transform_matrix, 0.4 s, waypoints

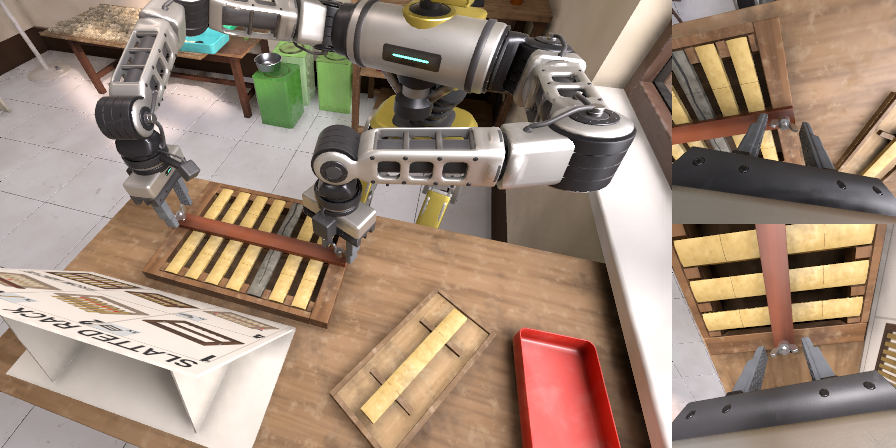R 530 -293 65, 0 -1 -100, 94 34 0, 49. L 456 30 66, 0 0 -100, 18 98 0, 45. Base. Camera 754 202 553, -54 -32 -77, -49 87 -2
right matrix: -0.343 0.939 0.001 0.530 0.939 0.343 -0.005 -0.293 -0.006 -0.001 -1.000 0.065; gripper: 0.049
left matrix: -0.984 0.177 -0.001 0.456 0.177 0.984 -0.003 0.030 0.000 -0.003 -1.000 0.066; gripper: 0.045
base: 0.000 0.000 0.000

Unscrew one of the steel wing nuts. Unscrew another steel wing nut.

right matrix: -0.260 0.966 0.001 0.530 0.966 0.260 -0.005 -0.293 -0.005 -0.001 -1.000 0.066
left matrix: -0.967 0.254 -0.001 0.456 0.254 0.967 -0.003 0.030 0.000 -0.003 -1.000 0.066; gripper: 0.049
